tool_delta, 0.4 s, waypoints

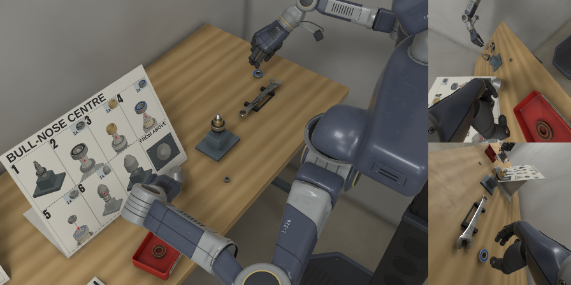R 153 1005 1251, -24 95 20, -76 -6 -64, 33, tips 15 23 125, 24 71 126, 6 70 125, -10 40 66, -21 40 59. L -124 978 664, -26 95 17, -46 3 -89, 26, tips 16 -18 107, 16 -75 108, 6 -43 74, -10 -41 64, -21 -39 59. Base. Camera 1077, 0 75 67, 100 0 0

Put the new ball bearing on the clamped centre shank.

R490495542499499475501t500500500i500500500m500500500r500500500l499500500 L455413445496502472501t500500500i500500500m500500500r500501502l500500500 B500500500
